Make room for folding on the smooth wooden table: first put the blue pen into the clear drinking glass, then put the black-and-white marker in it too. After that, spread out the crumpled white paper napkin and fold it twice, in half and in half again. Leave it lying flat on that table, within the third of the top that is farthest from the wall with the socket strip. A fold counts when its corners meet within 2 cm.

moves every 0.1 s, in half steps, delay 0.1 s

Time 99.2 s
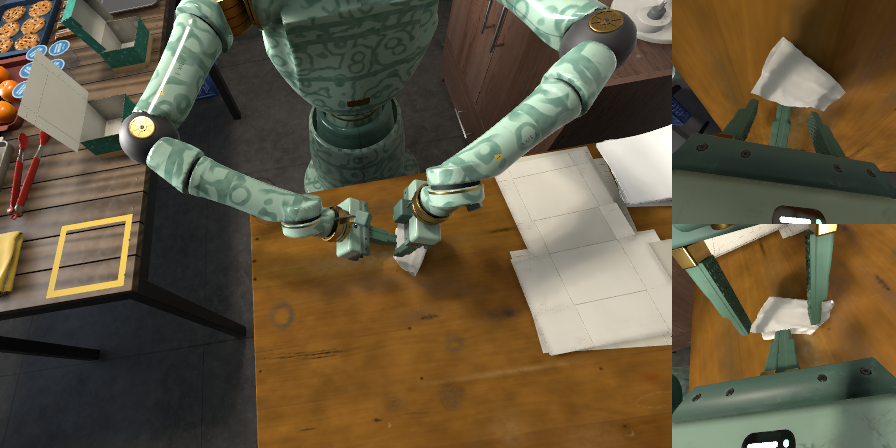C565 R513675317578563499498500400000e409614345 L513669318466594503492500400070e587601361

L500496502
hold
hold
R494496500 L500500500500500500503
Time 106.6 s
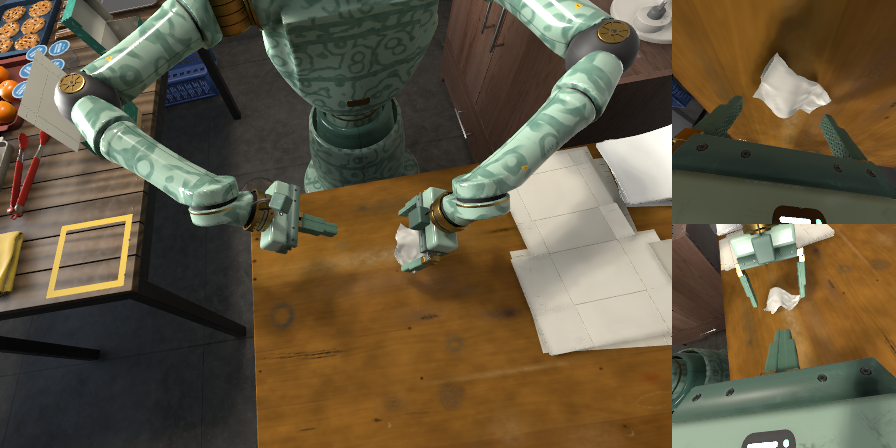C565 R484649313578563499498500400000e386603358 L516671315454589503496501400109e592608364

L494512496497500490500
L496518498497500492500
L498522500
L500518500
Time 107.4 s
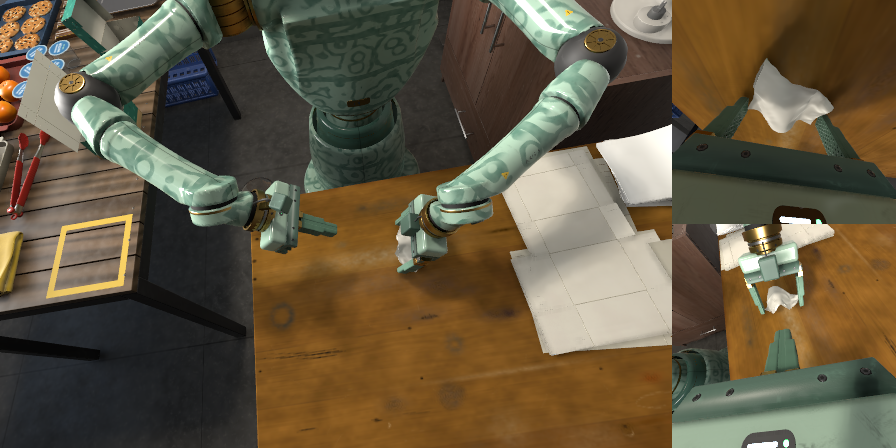C565 R484649313578563499498500400000e386603358 L515678315459591502496500400095e589609362

L504500500500500500490
L504500500500500500490
L504500502500500500490
L504500502500500500490
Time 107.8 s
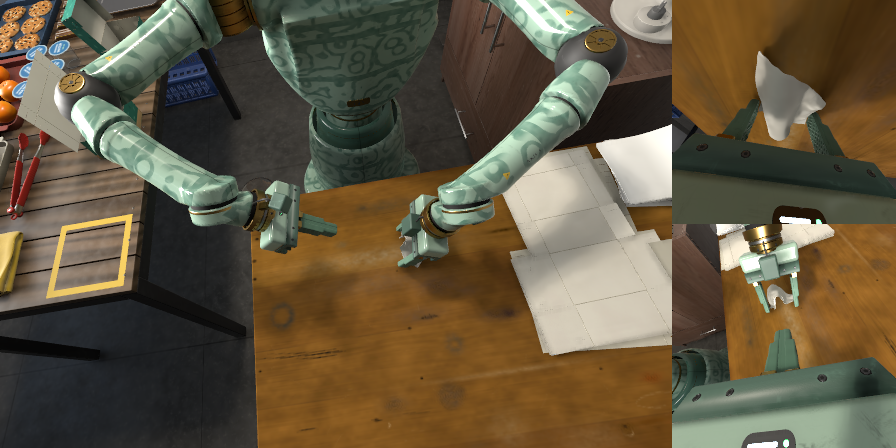C565 R484649313578563499498500400000e386603358 L515678315459591502496500400068e589609362

L502500502500500500490
L502500500500500500490
L500498502500500500497
hold
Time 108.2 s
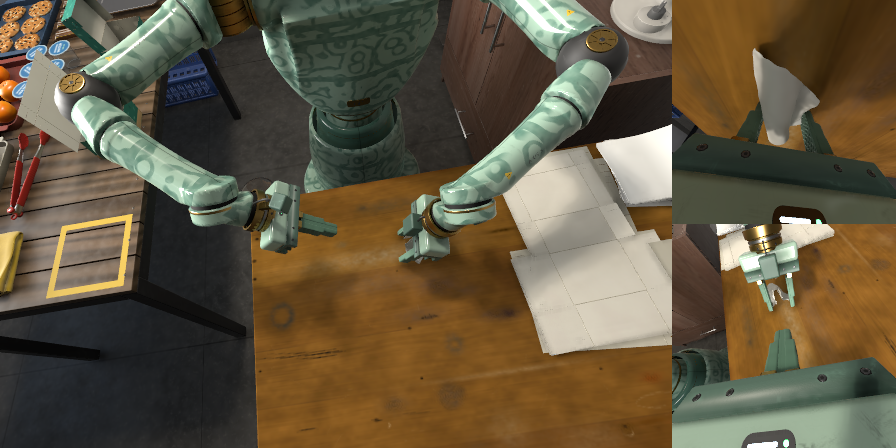C565 R484649313578563499498500400000e386603358 L516678315459591502495500400048e589609362

hold
L500498500
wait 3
L498500502500500506496
L498498502501500516490
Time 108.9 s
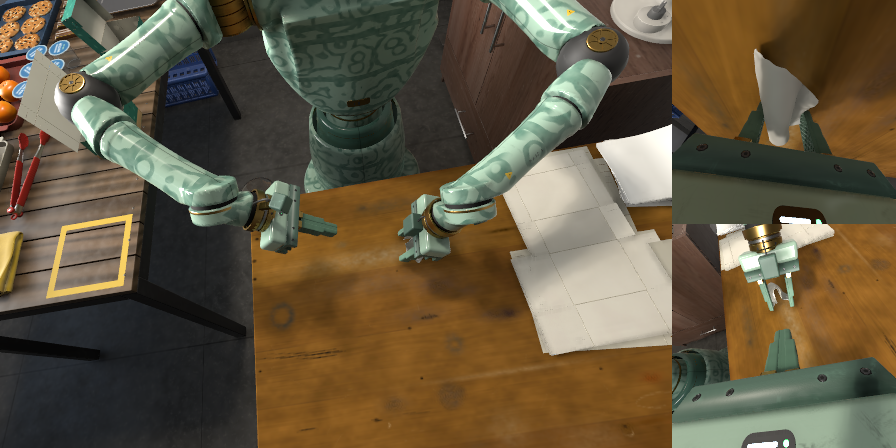C565 R484649313578563499498500400000e386603358 L516678315459591502495500400045e590609362

L500498500502500522500
L500498500502500526492
L498498502502500526500
L498498502502500522490
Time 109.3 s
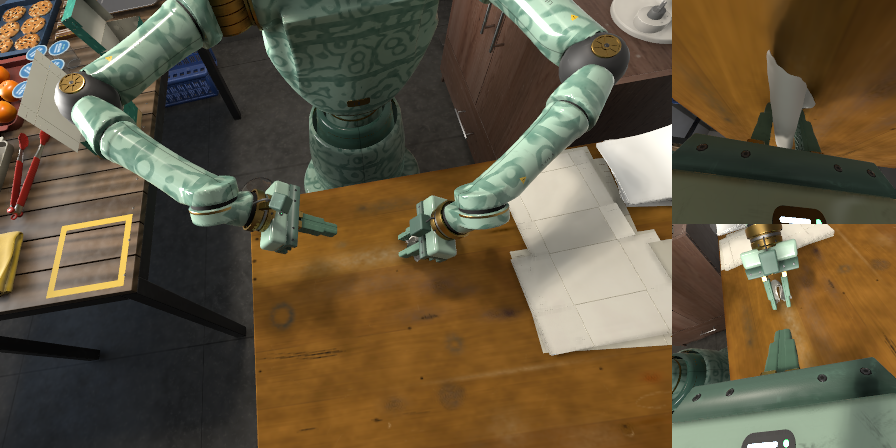C565 R484649313578563499498500400000e386603358 L516677315446584502495500400027e594615365

L498498502501500514500
L498496500501500508491
L498496500500500504491
L500496502500500502495
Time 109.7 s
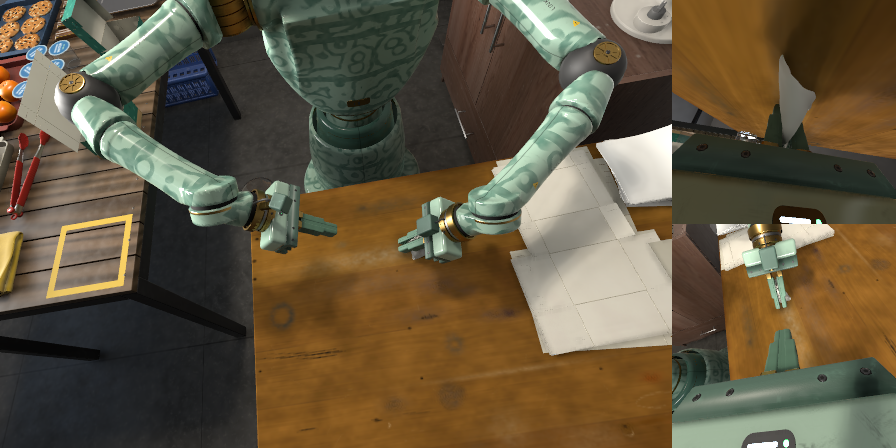C565 R484649313578563499498500400000e386603358 L515677315436577503495500400006e596619367

hold
hold
L500496500
hold
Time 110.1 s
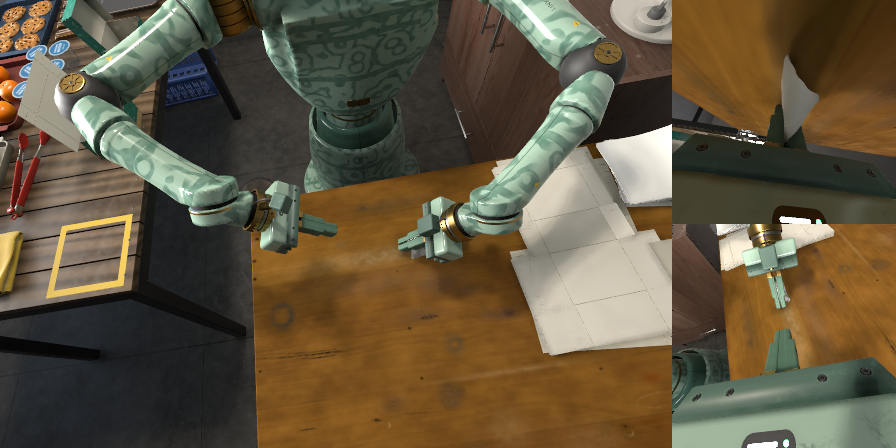C565 R484649313578563499498500400000e386603358 L515676315436577503495500400003e596619368

hold
L500498502
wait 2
L498496500496502500500
L498494500492506501500
L496490502488514501500
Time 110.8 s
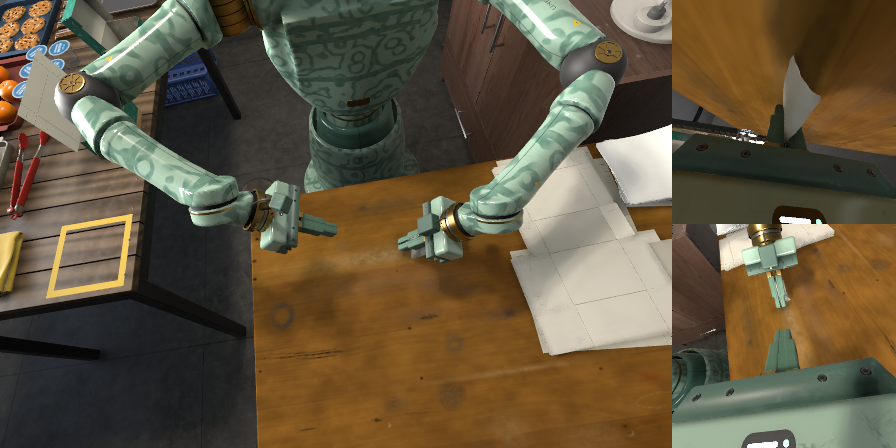C565 R484649313578563499498500400000e386603358 L515676315436577503495499400003e597619368

L494488502482524501500
L492488501470538500500
L492488501460548501500
L490490501452558504500
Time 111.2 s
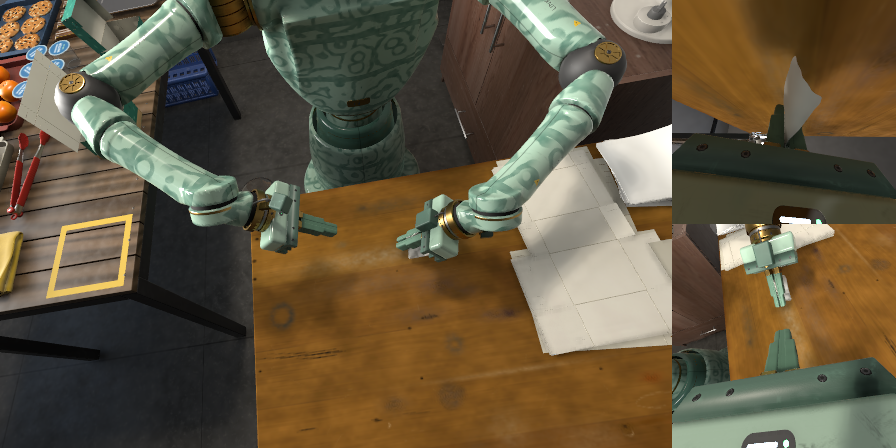C565 R484649313578563499498500400000e386603358 L514674315436577503476484404003e596620368

L490492501448564504500
L492494501446566504500
L492494501444568504500e494514500
R504496502 L492494501444568504500e492512501
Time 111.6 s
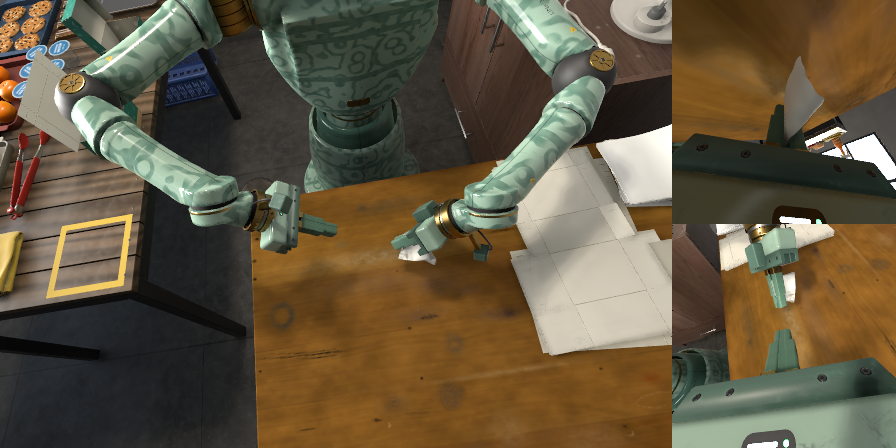C565 R484649313578563499498500400000e386603358 L512672315436577503438451438003e595624368

R508494501500500500516 L490494501444568504500
R514492503 L490494501444568504500
R518492505500502500517 L490494501444568504500
R520490505 L492496501444568504500
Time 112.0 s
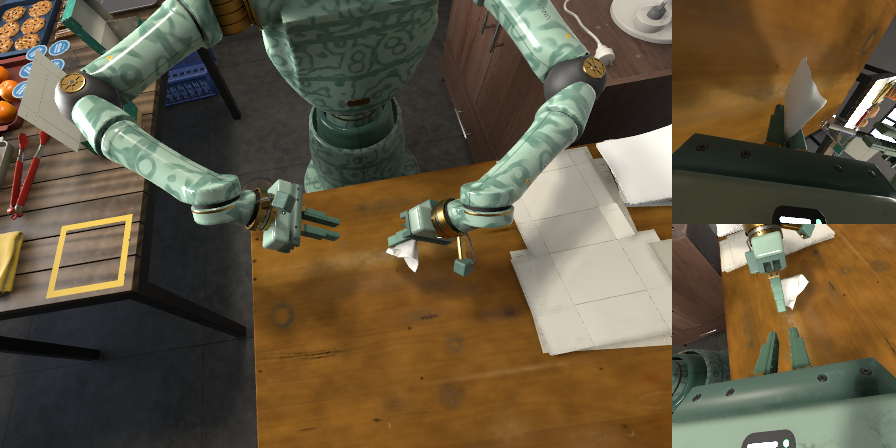C565 R486648313578563499498500400028e387602357 L510671314436577503424436510003e592628368

R522488504498502502512 L490496501444568504500
R522488504 L488496499444566502500
R522490504500502500513 L488496499444566502500
R522490504 L488496501444568504500
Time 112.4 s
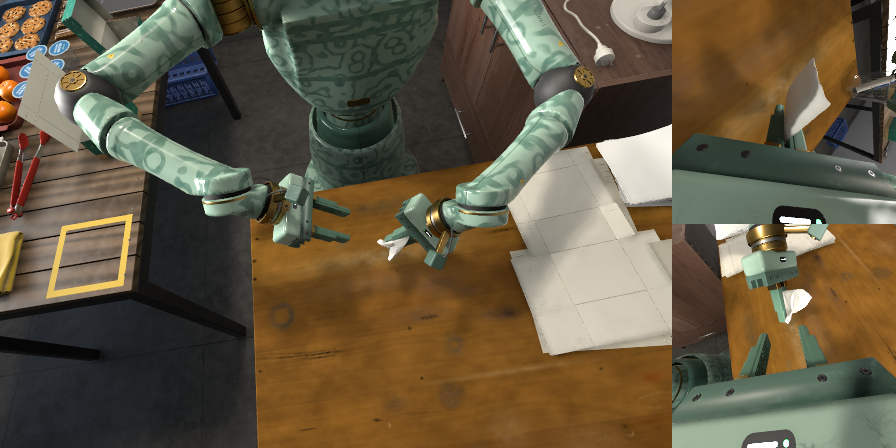C565 R491646314577564497497500400041e389600356 L508670314436577503442449563003e590631368

R522488504500500500512 L490496501444568504500
R520488503500500502500 L490496501448562504500
R516492503 L490496501456552503500
R512494503500502500500 L494498500468538502500
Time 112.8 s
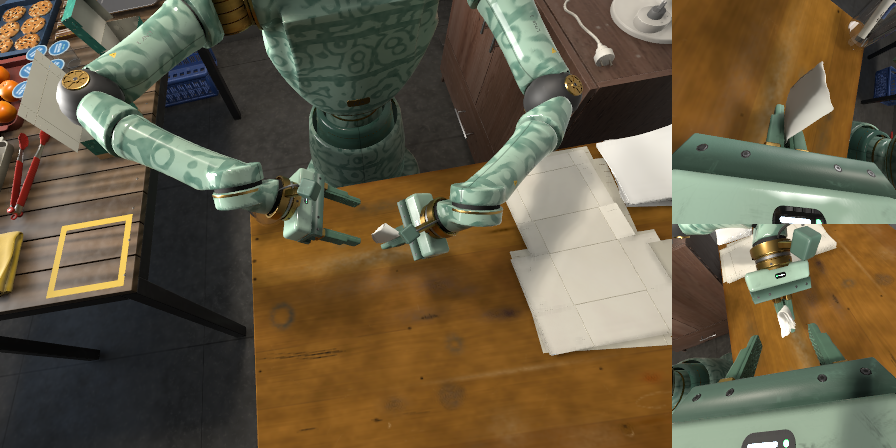C565 R496644314577564497496500400066e393598354 L506669314436577503484483597003e587635368

R506494502 L496498500480524501500
R502496502
L500498502498502500500
L500498502
